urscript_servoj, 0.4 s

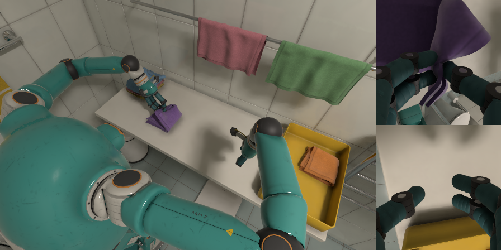R joints 78 106 -68 116 -71 66 -155, 409 -383 988, 17 20 -97, 98 2 18, 28, tips 0 -23 146, 12 22 147, -12 22 147. L joints 70 52 -49 113 -93 70 -15, 435 24 950, 4 -55 -83, 8 -83 55, 1, tips 0 10 144, 12 -9 145, -12 -8 145. Torso joints 465. Base. Camera -9 -459 1667, 48 37 -79, 58 -81 -2
servoj([1.3598, 1.8580, -1.1857, 2.0215, -1.2376, 1.1489, -2.7115]) # right
rq_move(199) # right
set_thumb([0.000, -0.023, 0.146]) # right
set_index([0.012, 0.022, 0.147]) # right
set_middle([-0.012, 0.022, 0.147]) # right
servoj([1.2248, 0.8996, -0.8535, 1.9648, -1.6170, 1.2251, -0.2655]) # left
rq_move(253) # left
set_thumb([0.000, 0.010, 0.144]) # left
set_index([0.012, -0.009, 0.145]) # left
set_middle([-0.012, -0.008, 0.145]) # left
set_torso([0.465])
set_base([0.000, 0.000, 0.0000])

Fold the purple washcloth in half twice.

set_middle([-0.012, 0.022, 0.146]) # right
servoj([1.0999, 0.9716, -0.8071, 1.9825, -1.5788, 1.1374, -0.3857]) # left
rq_move(255) # left
set_thumb([0.000, -0.003, 0.138]) # left
set_index([0.012, -0.002, 0.142]) # left
set_middle([-0.012, -0.001, 0.142]) # left
